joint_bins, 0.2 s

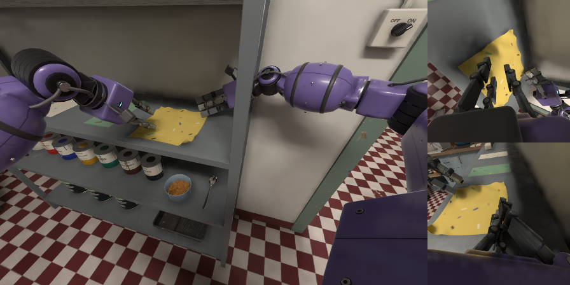R joints 68 93 -34 94 -40 36 -36, 720 -274 959, 58 69 -44, 62 -72 -31, 0. L joints 101 50 -42 101 -113 70 -80, 713 -70 977, 47 -55 -70, 34 -61 71, 26. Torso joints 295. Camera 213 -42 1232, 68 -38 -62, -48 -87 0

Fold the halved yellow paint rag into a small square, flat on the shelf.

128 128 128 128 128 128 128 0 135 117 122 130 119 132 142 52 128
